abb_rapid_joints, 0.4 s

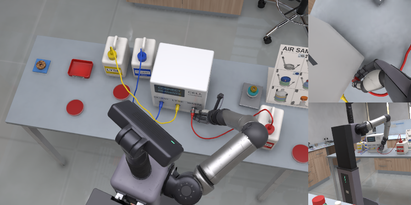R joints 114 32 23 105 13 -16 56, 459 -37 918, 3 96 -28, 14 -28 -95, 6, tips 9 29 105, 16 48 105, 4 48 106, -11 46 103. Torso joints 846. Base. Camera -214 -244 2538, 36 22 -91, 41 -91 -6
MoveAbsJ [114.3,31.6,22.6,104.8,12.6,-16.2,56.2], vmax, fine, tool0;
g_MoveTo 6.4;
Set_thumb [8.7,29.0,104.8];
Set_index [15.8,47.7,105.1];
Set_middle [3.7,48.3,105.6];
Set_ring [-10.7,45.7,102.7];
Set_torso [845.7];
Set_base [0.0,0.0,0.0];

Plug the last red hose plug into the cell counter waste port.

MoveAbsJ [114.0,30.7,23.0,103.0,13.0,-16.9,56.8], vmax, fine, tool0;
g_MoveTo 0.0;
Set_thumb [15.4,54.3,94.4];
Set_index [16.4,34.7,99.7];
Set_middle [4.0,41.3,102.6];
Set_ring [-10.1,42.6,101.1];
